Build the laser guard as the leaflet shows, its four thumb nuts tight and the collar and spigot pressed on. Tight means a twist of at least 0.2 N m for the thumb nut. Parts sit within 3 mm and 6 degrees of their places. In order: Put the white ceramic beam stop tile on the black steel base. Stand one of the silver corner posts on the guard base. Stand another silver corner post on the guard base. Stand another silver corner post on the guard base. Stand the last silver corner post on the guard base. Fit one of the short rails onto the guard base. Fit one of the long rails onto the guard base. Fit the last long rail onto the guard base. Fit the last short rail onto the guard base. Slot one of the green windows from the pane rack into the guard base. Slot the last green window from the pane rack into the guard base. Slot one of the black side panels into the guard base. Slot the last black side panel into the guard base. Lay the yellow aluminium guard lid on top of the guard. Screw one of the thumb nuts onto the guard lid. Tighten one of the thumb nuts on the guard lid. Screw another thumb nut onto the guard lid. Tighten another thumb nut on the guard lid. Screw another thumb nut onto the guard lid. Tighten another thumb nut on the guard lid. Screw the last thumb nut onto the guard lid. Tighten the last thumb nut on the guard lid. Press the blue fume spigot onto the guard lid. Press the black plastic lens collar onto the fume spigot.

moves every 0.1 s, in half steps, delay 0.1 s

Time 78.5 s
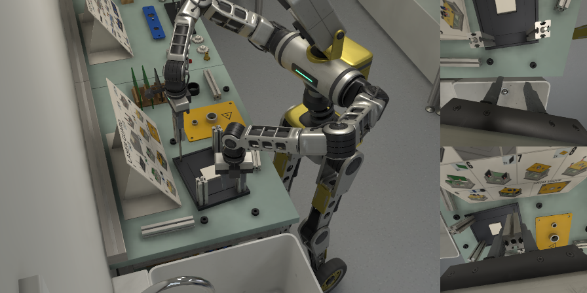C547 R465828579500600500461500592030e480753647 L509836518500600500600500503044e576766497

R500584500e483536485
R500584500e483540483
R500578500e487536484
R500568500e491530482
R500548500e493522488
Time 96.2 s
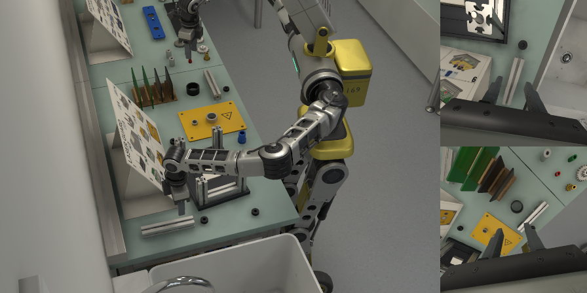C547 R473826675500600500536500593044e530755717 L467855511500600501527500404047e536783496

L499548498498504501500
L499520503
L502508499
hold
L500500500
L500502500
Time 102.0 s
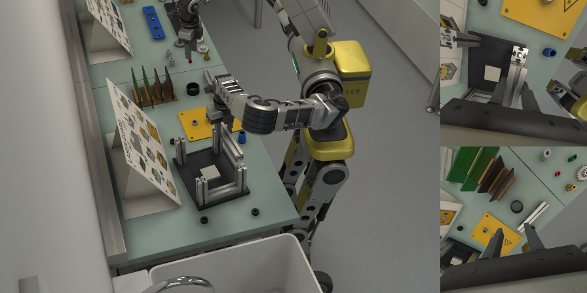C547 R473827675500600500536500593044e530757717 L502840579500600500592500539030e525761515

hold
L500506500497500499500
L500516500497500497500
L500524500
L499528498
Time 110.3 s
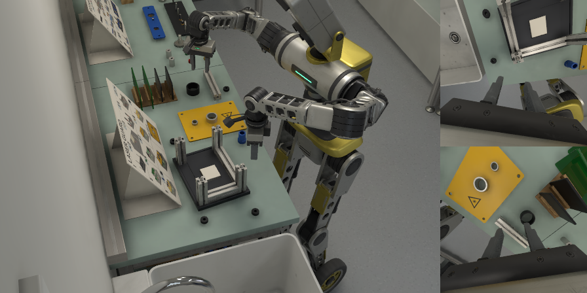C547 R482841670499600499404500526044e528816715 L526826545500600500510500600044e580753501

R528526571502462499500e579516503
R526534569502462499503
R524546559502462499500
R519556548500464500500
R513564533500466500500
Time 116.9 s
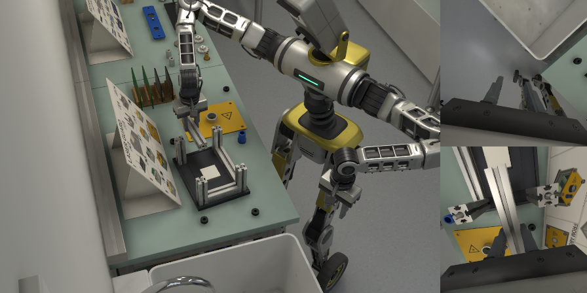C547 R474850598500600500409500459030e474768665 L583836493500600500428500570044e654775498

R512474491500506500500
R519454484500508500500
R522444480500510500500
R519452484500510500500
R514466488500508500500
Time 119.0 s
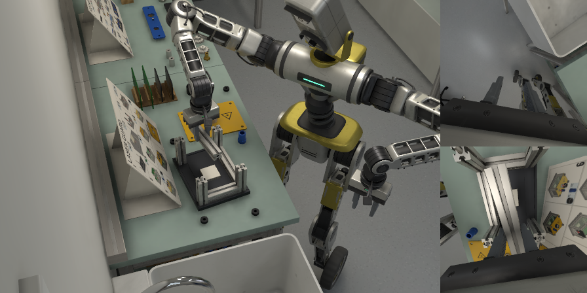C547 R484838574500600500413500451030e468761641 L604836494500600500417500556044e674775511

R493492492500502500500
R484486481500504500500
R470474467500506500500
R461468455500508500500
R460470454497510499500
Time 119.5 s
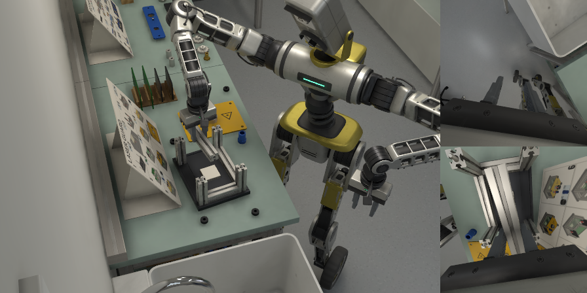C547 R480835570500600500411500454030e468759638 L604836494500600500417500556044e674775511

R465484460498508501500
R474512474498508501500
R485538484500508500500
R493544494
R499532498
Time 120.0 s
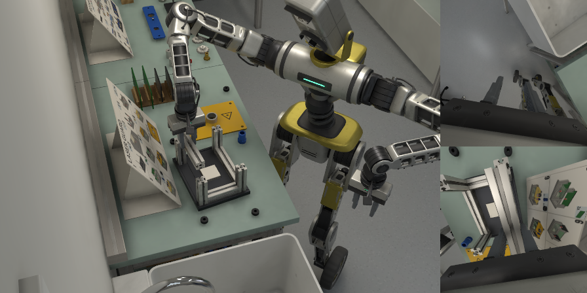C547 R473835561500600500408500461030e469758629 L604837494500600500417500556044e674775511

R502516499498500501500
hold
hold
hold
R500506500
R500516500
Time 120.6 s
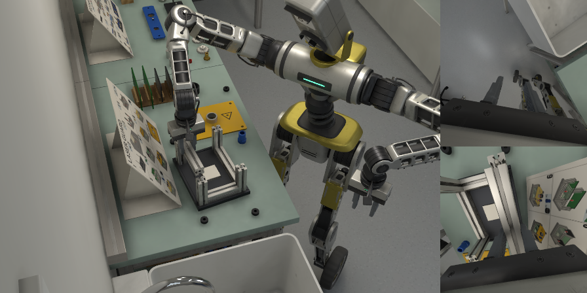C547 R472840561500600500408500461030e468759628 L604836494500600500417500556044e674775511

R501524502
R501528502e494516496
R500542500
R500560500
R500572500
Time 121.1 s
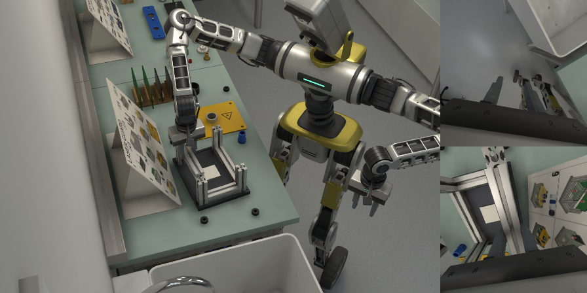C547 R472848561500600500408500461030e467762626 L604837494500600500417500556044e674775511

R500576500
R500572500
R500564500
R500544500
R500524500
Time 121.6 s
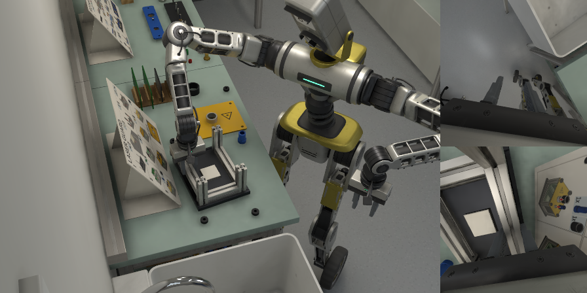C547 R472867561500600500408500462030e465769618 L604836494500600500417500556044e674775511

R500508500
hold
hold
R500500500499500498514
hold
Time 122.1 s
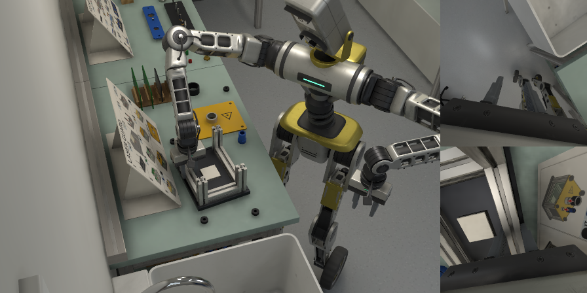C547 R472871561500600500408500461030e465770617 L604837494500600500417500556044e674775511

hold
hold
R502492499
R500476500
R500452500e501484523
R500426500e503474533
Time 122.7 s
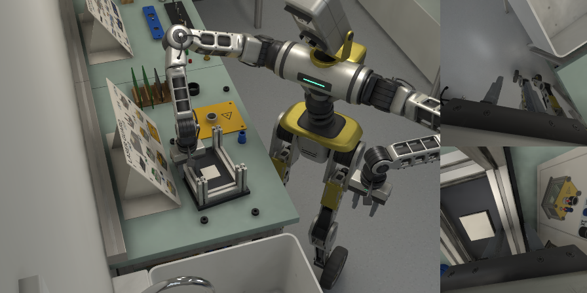C547 R472868561500600500408500461044e465769618 L604837494500600500417500556044e674775511

R500406500500506500500e507466538
R501396504500514500500
R500402517500528500503
R499416541497546499500
R498438570497558499500
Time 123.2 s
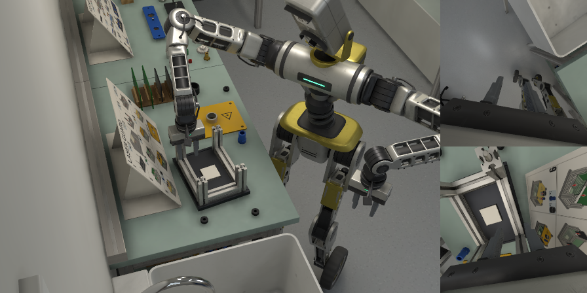C547 R472844562500600499404500472047e467761629 L604837494500600500417500556044e674775511

R494462593497562499500e506534618
R493482595497560499500e506566623
R492496583498552501500e507588603
R492502572498544501503
R490506566500540500500
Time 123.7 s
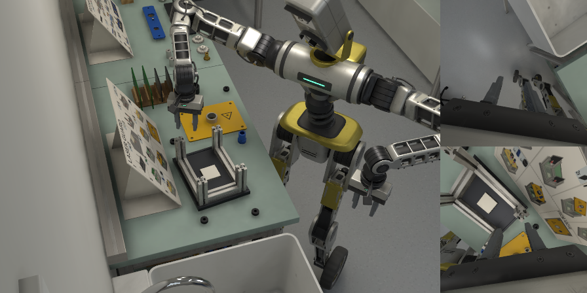C547 R471834583499600495403500523047e469772658 L604836494500600500417500556044e674775511

R487508565500540500500e523664542
R486510566501542502500e535642529
R481512572501546502500e546602533
R471512585499552503500e558574543
R460514598499562503503e567552553
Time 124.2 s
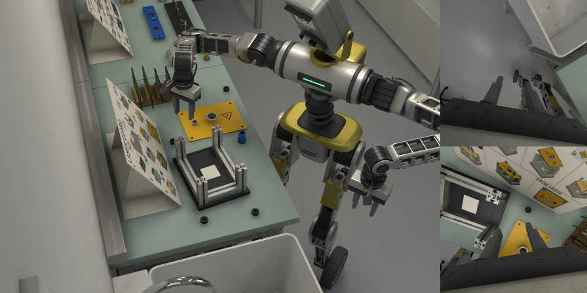C547 R468836601496600493418501558050e477810670 L604836494500600500417500556044e674775511

R448514601501566504500e564526556
R437514596501568504503e554498554
R427512587501568504500e540484546
R419512582502566506500e524486527
R411512574500566506500e508492510
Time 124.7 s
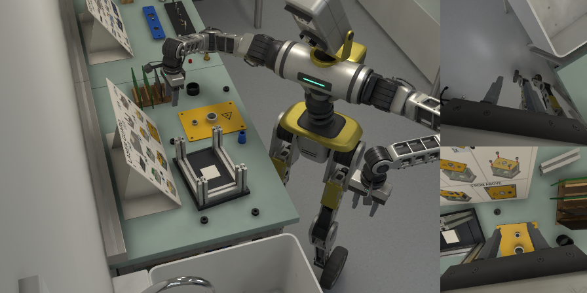C547 R454839625491599495464501593054e492816684 L604837494500600500417500556044e674775511

R406512566500566506503
R401512559502566506500
R398512552502566506500
R396518546504566505500
R397524544505566507503
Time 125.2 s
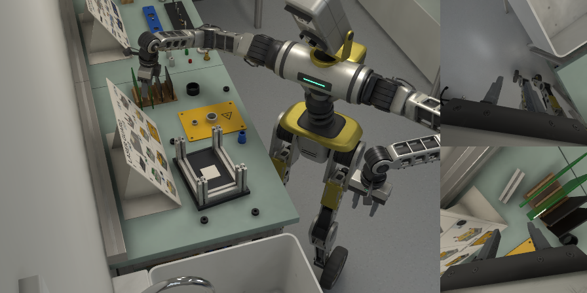C547 R429842642486599502524501597057e489813683 L604836494500600500417500556044e674775511

R401536538505566507500
R409548532504566505500
R430566524504564505500
R451572517505556507500
R473560513504536505500
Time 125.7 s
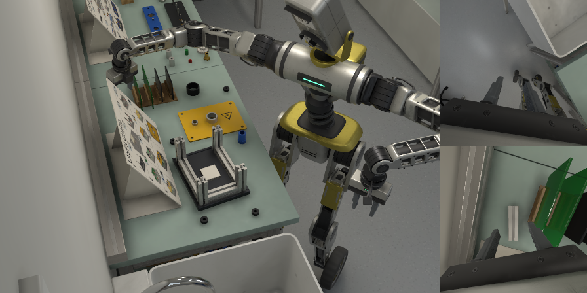C547 R406854650489599513574499567060e477803674 L604836494500600500417500556044e674775511

R488540509501518504500
R497522503
hold
hold
hold
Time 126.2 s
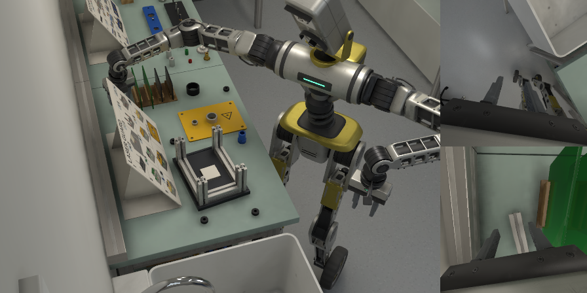C547 R403863652489598516585500552060e474799671 L604836494500600500417500556044e674775511

R500512500
R500524500502498499500e493484492
R498536501
R500544500
R500538500
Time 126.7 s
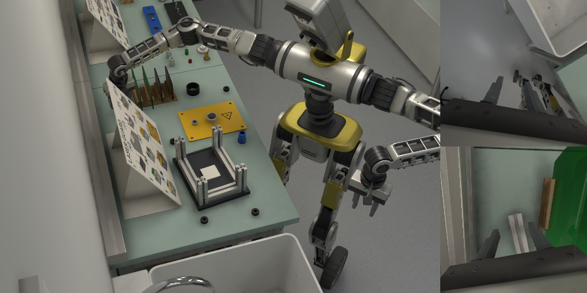C547 R403869652490598517585500553060e473796669 L604836494500600500417500556044e674775511

R498524501
R498510501
hold
hold
R500500500500500500460
R500500500500500500460
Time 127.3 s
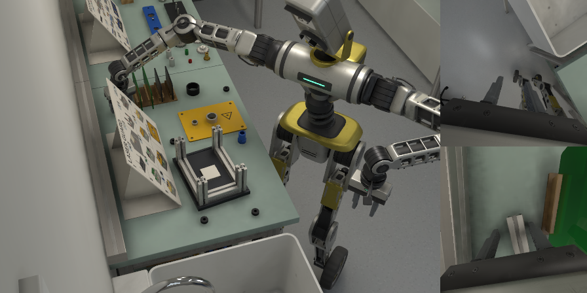C547 R403874652489598517585500553060e471791666 L604836494500600500417500556044e674775511

R500500500500500500460
R500500500500500500490
R500500500500500500490
R500500500500500500490
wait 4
R499484498
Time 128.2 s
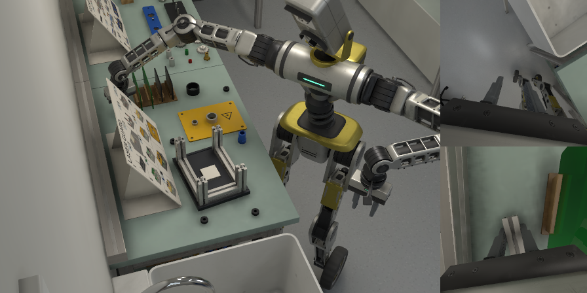C547 R403874652489598517585500553029e471791665 L604836494500600500417500556044e674775511

R501470497500496500500
R501462497500486500500
R500460500500476500500
R498456501500468500500
R500454500500464500500
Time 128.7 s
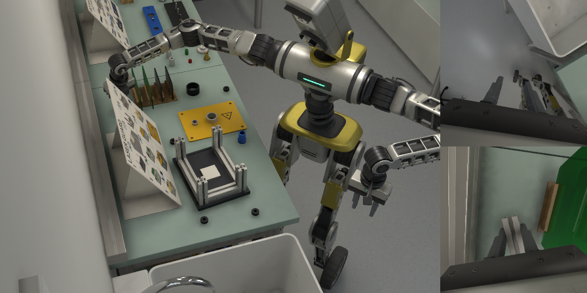C547 R403865652487598516577500564029e475799671 L604836494500600500417500556044e674775511

R501452497500462500500
R501452497500462500500
R501452497500462500500
R500454496500462500500
R500454496500462500500
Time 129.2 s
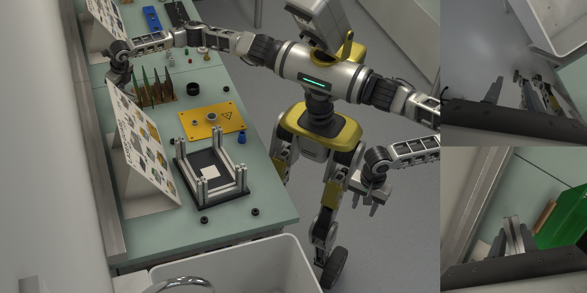C547 R403853651482598510550500586029e478803675 L604836494500600500417500556044e674775511

R502452495500462500500
R504452494500462500500
R504452494500462500500
R504454494500462500500
R506452493500462500500
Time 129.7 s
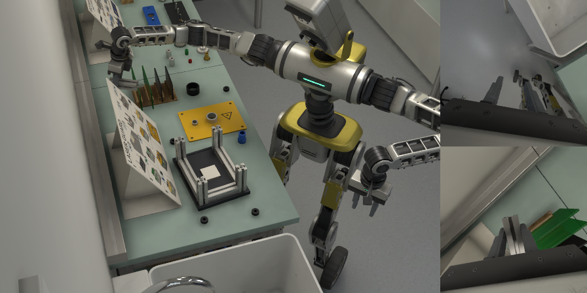C547 R403840650480598503517500599029e479804676 L604836494500600500417500556044e674775511

R506452493500462500500
R507452491500462500500
R509454490500462500500
R511454489502462499500
R513456488502462499500
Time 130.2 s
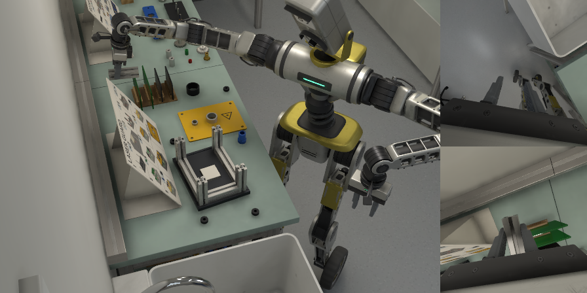C547 R405828648479598496481500598029e478802675 L604836494500600500417500556044e674775511

R514456488500462500500
R518456486500462500500
R519458484500462500500
R524462480499462498500
R528468478499462498500
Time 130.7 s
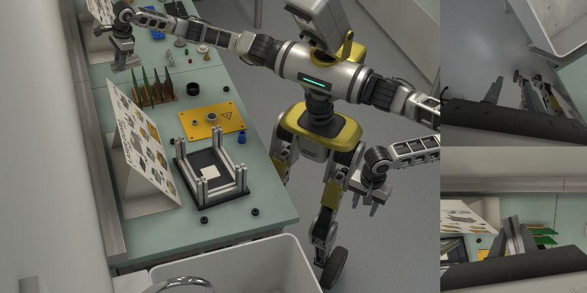C547 R410817644482598490448500585029e477800674 L604836494500600500417500556044e674775511

R532474477500462500500
R535478473500462500500
R537486470500462500500e503492507
R537492470500462500500e507490512
R538498472499462498500e506496509
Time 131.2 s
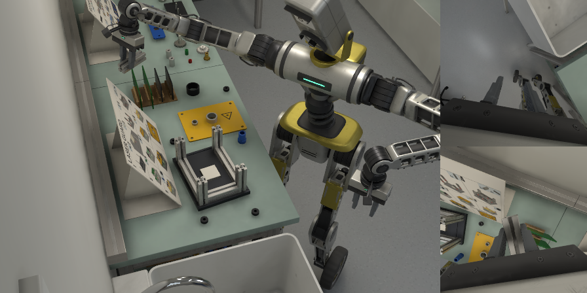C547 R419811637487598484421499562029e477799674 L604837494500600500417500556044e674775511

R540502471499462498500e505500507
R540504471500462500500e505500507
R540504471500462500500
R540504471500462500500
R538506472499462498500
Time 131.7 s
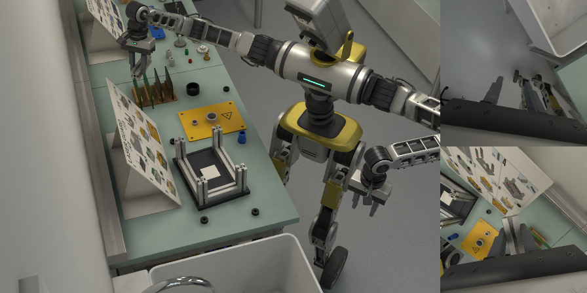C547 R429812629493598480405499531029e479799677 L604836494500600500417500556044e674775511

R538506472499462498500
R538504472500462500500
R540504471500462500500
R540506471502462499500
R538506472500462500500
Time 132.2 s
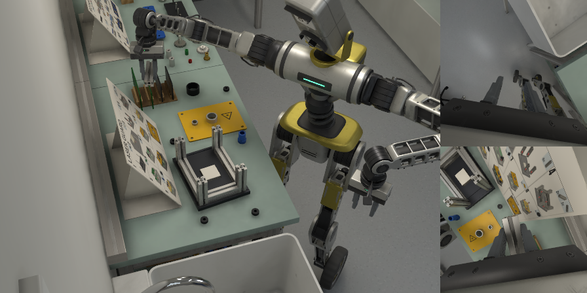C547 R440814621501598479400500495029e479800677 L604836494500600500417500556044e674775511

R538504472500462500500
R539504474499462498500
R540504471499462498500
R538504472500462500500
R538504472500462500500
